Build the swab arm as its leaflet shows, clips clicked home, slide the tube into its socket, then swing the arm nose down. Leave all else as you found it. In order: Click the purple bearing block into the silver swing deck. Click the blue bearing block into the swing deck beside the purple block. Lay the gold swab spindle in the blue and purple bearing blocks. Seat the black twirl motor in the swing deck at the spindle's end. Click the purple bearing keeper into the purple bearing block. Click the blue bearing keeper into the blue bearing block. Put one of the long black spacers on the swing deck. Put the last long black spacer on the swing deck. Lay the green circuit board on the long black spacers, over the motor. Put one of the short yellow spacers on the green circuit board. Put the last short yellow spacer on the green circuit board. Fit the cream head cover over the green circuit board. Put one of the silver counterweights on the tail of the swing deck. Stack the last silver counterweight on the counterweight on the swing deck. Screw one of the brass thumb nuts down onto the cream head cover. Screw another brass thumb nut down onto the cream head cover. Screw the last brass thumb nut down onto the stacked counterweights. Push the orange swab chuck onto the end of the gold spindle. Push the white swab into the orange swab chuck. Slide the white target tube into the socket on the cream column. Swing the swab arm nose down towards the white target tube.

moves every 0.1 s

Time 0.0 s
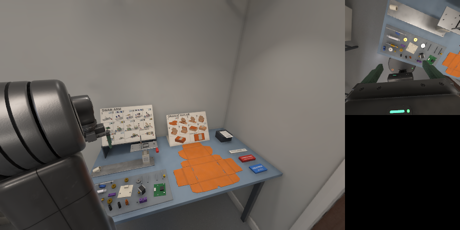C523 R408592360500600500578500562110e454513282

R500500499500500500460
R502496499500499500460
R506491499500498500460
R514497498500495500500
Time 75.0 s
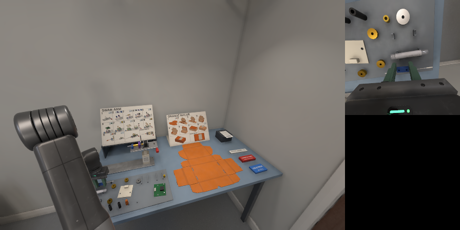C523 R389666370500600500402500482033e415535320

R502482501500503500500
R505476506500509500500
R509469512500517500500
R515464520500524500500
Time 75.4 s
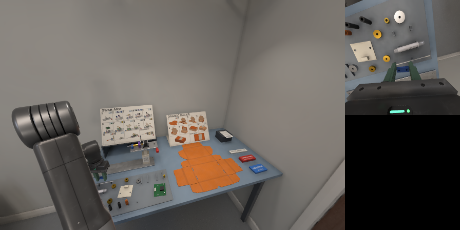C523 R392655374500600500400500500033e421530317

R520463526500529500500
R523463530500532500500
R524465532500532500500
R525467534500532500500
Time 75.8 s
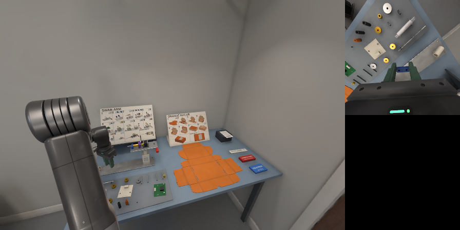C523 R401639387499600499411500545033e430527318

R526469535501532499500
R527471536500532499500
R528473537500532500500
R528476537500531500500
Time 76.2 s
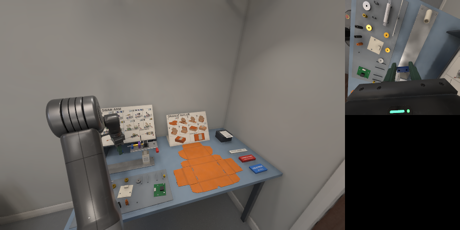C523 R413628403500600500442500581033e435528322

R527479535501529500500
R523485531501525499500
R519492526500520499500
R513500518500512500500
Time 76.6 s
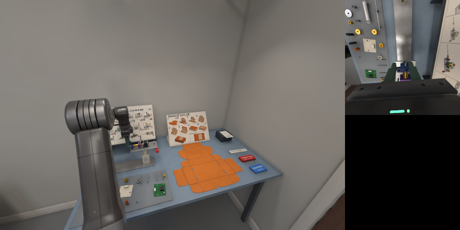C523 R422622416500600500472500596033e438531330

R508505510500506500500
hold
R501501500
hold
hold
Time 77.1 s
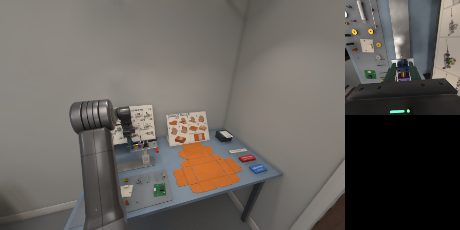C523 R424624418500600500475500597033e439533332

hold
hold
hold
hold
hold
R499499498
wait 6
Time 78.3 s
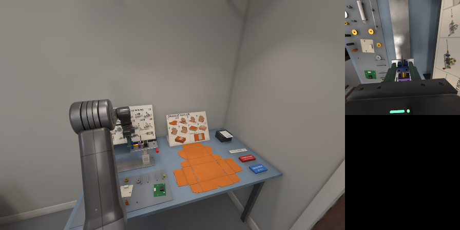C523 R423624418500600500475500597033e439533332

R500501499
R501503499501500500500
R501505499
R500505499
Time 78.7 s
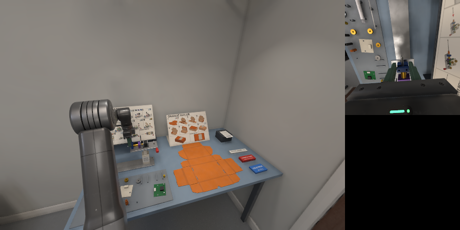C523 R423626418500600500475500597033e438533332

R500504499
R500503498
hold
R500500499
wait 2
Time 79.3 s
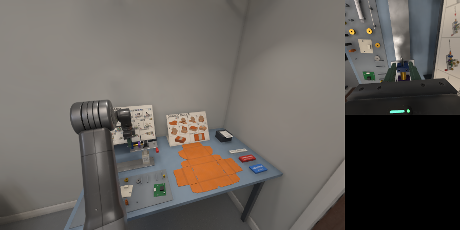C523 R423627418500600500475500597033e438533333

hold
R500499498500500500522
hold
hold
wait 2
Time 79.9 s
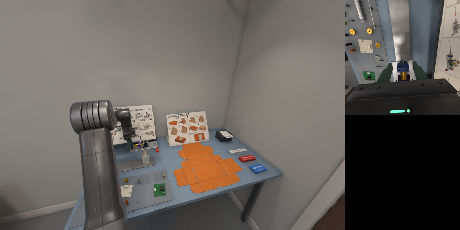C523 R423627418500600500475500597055e438533333

hold
R500496498
R501489497499501500500
R502484491496508499500
R504485483490518498500
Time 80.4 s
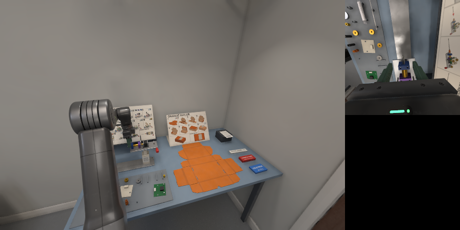C523 R424624416501600498480502598055e439533332

R505487477486526499500
R506489476483529500500
R505490476483530502500
R504492477483530504500
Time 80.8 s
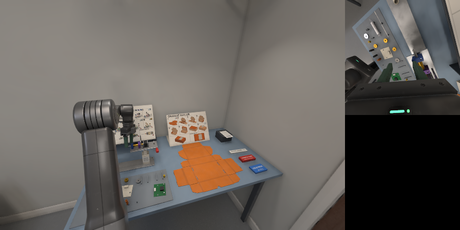C523 R426619407495597476520525595055e441533333

R504492477484530506500
R504493477484530507500
R504495478485530509500
R504497480486530511500
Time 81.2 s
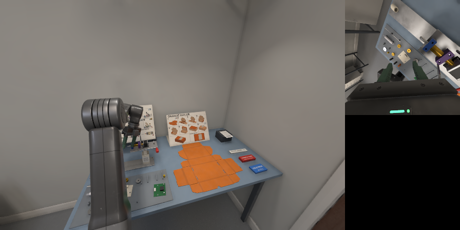C523 R427616398471588462553548570055e448531333

R505499481488530513500
R505501482489529514500
R505502484491529514500
R505505487492530515500
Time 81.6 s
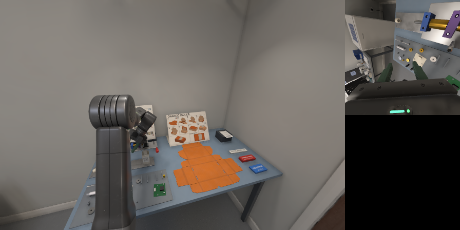C523 R429617391439573468565569534055e457527328

R506507490494530516500
R507510494496530517500
R506512499498530517500
R505514505500530516500
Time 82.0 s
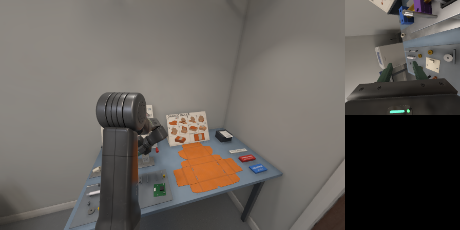C523 R432621389415553497553585501055e466525324

R503514511502530516500
R501513516504529516500
R500511519506529516500
R499508522507530516500
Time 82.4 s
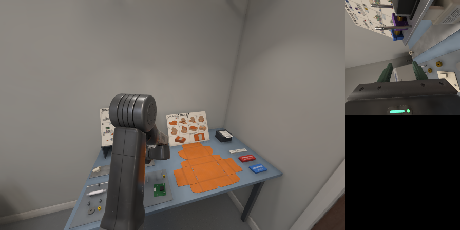C523 R432627395413531538528595488055e472527327

R499506523509530515500
R499504524511530513500
R496503527511528511500
R491502531509522508500
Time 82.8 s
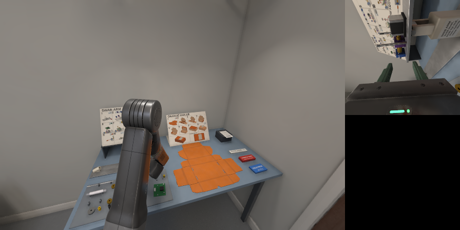C523 R432629406434507574505600494055e474534337

R485502533507514505500
R481500531504507502500
R481499525
R485498518
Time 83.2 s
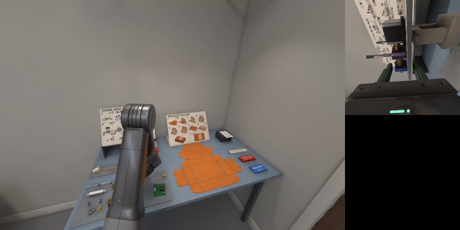C523 R426630419444501583500600499055e468540345

R491498510501499500500
R495498503
hold
hold
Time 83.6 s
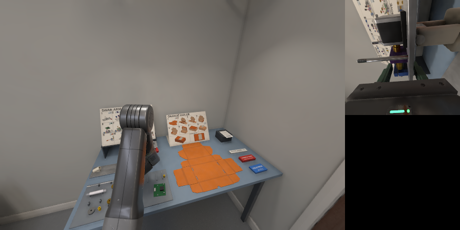C523 R423630422444500583500600500055e466541346

hold
R500499499500500500460
R500499499500500500460
R500499499500500500460
R499499498500500500460
R499498498500500500461
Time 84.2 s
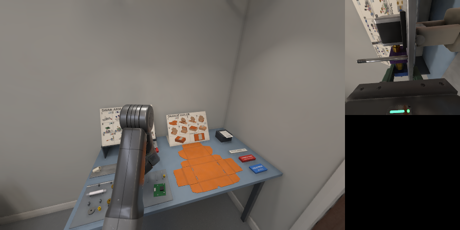C523 R423630422444500583500600500039e466541346

hold
R500498498
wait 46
R500499499
hold
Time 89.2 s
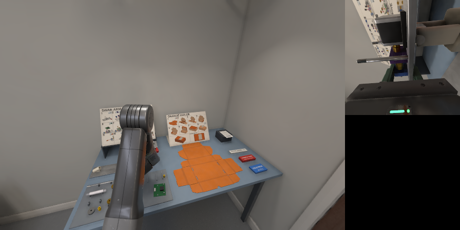C523 R424630422444500583500600500039e466541346

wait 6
R500499499500500500516
hold
hold
hold
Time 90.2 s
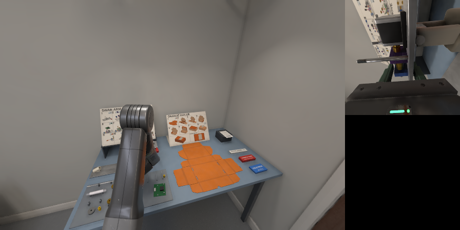C523 R424630423444500583500600500055e467541346

hold
R502499494
R505499489
R511498482
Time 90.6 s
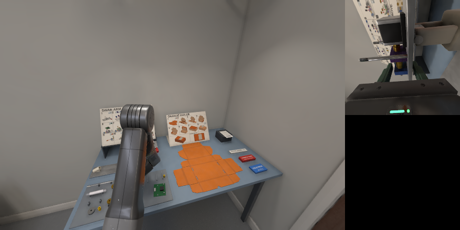C523 R425630421444500583500600500055e467540345

R515499475499500499500
R516502467493499495500
R512507459485497489500
R508511454478496484500
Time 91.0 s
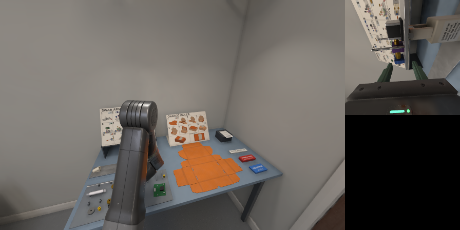C523 R431632407443513581508599489055e471533336

R503514451475496481500
R500515452474497481500
R499516453475497481500
R499515457478497481500
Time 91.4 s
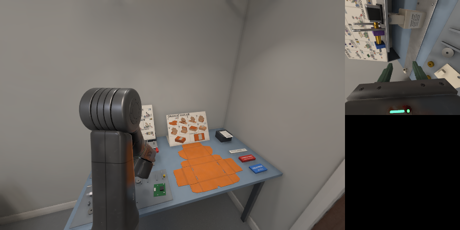C523 R431638387447555565533584457055e463519311

R498513464481498483500
R498511469483498485500
R498510470484498486500
R497510470485498486500
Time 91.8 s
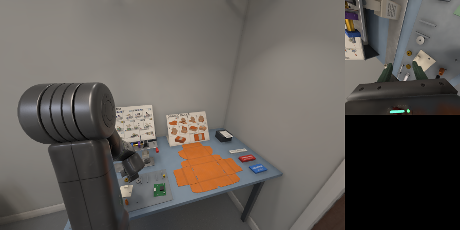C523 R431643373460580546551561439055e456515298

R495512470485498486500
R495513469484498485500
R495516463481498483500
R496518460480497481500
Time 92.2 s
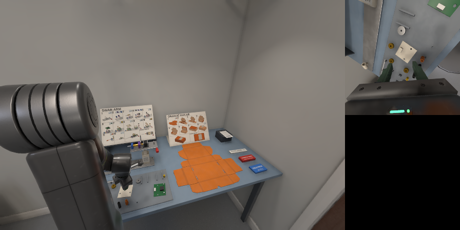C523 R429649359478595523564532430055e450515296

R497519465482497482500
R498518473486498485500
R498516483491499491500
R499512491495500496500
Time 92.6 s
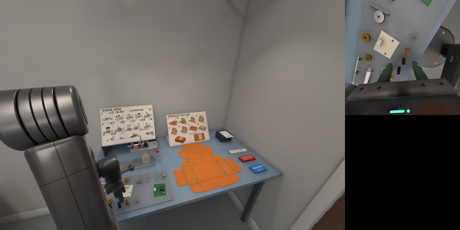C523 R428657347499600502570502429055e441518301

R500506497498500499500
R500501499
hold
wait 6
R500500500
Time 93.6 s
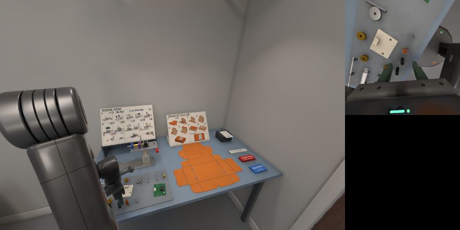C523 R428658346500600500570500429055e440519303

R500501500
hold
hold
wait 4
R500507500500500500472
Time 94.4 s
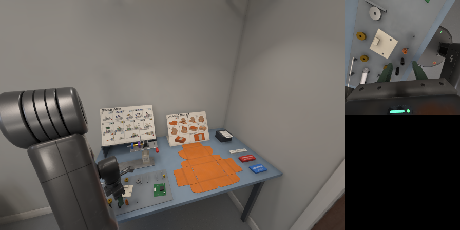C523 R428659346500600500570500429055e439519303

R499514499
R499517499
R500516499
R501512500
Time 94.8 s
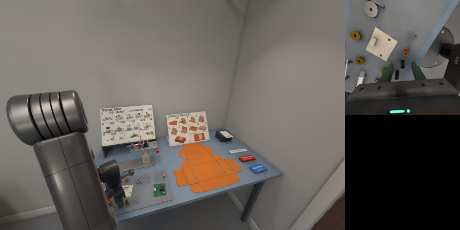C523 R427665346500600500570500429038e435522309

R501508500
R500504499
hold
hold
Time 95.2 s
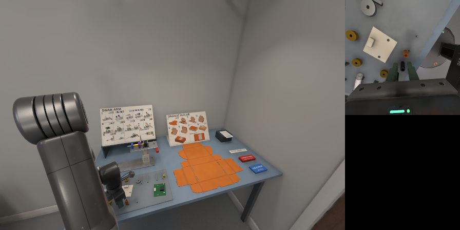C523 R427667346500600500570500429027e433523311

hold
R501500500500500500474
hold
hold
R500499499
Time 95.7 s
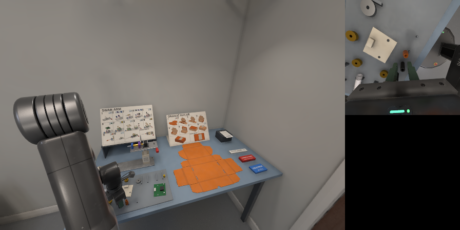C523 R428667346500600500570500429027e433523312

hold
hold
hold
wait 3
R500493500
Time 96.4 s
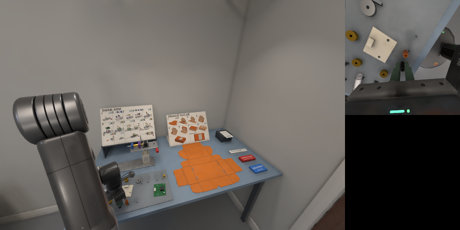C523 R427667346500600500570500429012e433523311

R500484501
R501475504500498500500
R502469510500495500500
R503464521500490500500
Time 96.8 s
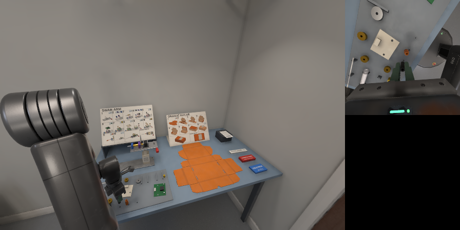C523 R428658349500600500572500431012e440519304

R505462530500487500500
R505463536500485499500
R505465539500484499500
R505467541500484500500
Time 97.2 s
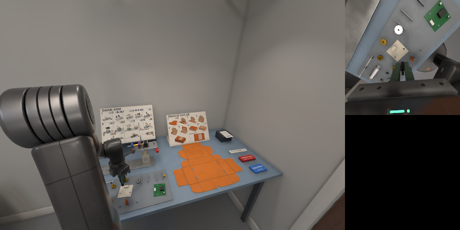C523 R430642363500600500585500448012e446517301

R506468541500484500500
R506469542501484500500
R506470543501484500500
R506471544500484499500
